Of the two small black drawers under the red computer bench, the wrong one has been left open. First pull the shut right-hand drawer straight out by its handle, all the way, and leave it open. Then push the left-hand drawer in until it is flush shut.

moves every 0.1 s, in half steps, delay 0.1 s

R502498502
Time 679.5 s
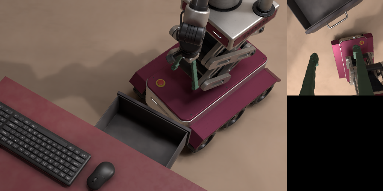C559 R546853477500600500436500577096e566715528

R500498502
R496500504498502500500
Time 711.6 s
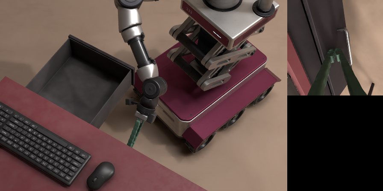C559 R495897424465574443538567564000e497805537

hold
R506498504
R509498511
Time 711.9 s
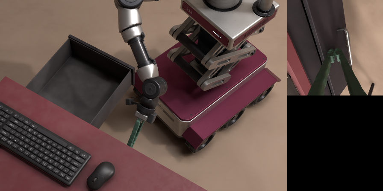C559 R495897424465574443538567564000e497805537

R513494519
R518490527500500500515
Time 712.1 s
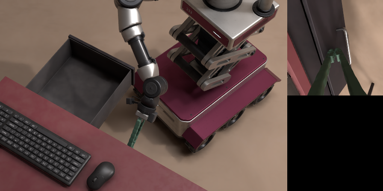C559 R496897425465574443538567564000e497805537

R524486536
R527482542500500500529
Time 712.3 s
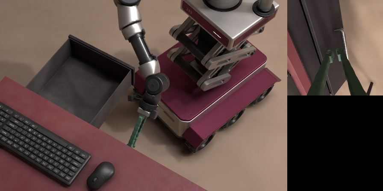C559 R497895428465574442538567563014e496804539

R529478546e492500524
R529474546500500500528
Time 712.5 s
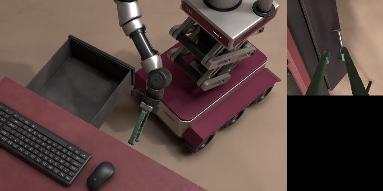C559 R501892434465574442538567563036e495803544

R529472546
R529470546502500500527
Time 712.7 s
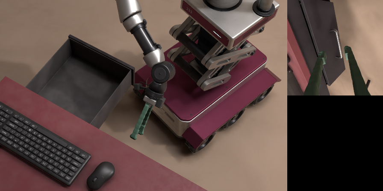C559 R503890438465574442538568563057e494802546

R531466544
R531466544500500500520e497484518
